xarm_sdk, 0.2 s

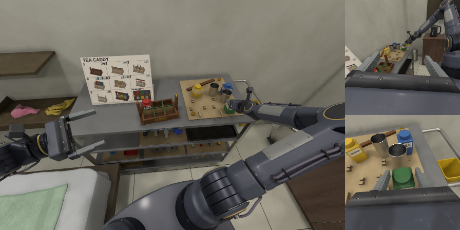R 442 -604 100, 77 -32 -55, -39 -92 0, 61. L 364 95 329, 11 -99 -7, -98 -9 -20, 110. Base. Camera 42 -31 691, 58 -25 -77, -39 -92 0
right.set_servo_cartesian([441.7, -604.4, 99.7, 179.8, -56.6, -22.5])
right.set_gripper_position(473)
left.set_servo_cartesian([363.9, 95.1, 329.3, -109.4, -77.7, -154.7])
left.set_gripper_position(850)
base.move(0.0, 0.0, 0.0)

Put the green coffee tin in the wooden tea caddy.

right.set_servo_cartesian([442.5, -603.7, 99.7, 179.8, -56.4, -22.5])
right.set_gripper_position(202)
left.set_servo_cartesian([363.7, 95.1, 329.4, -108.9, -77.7, -155.2])
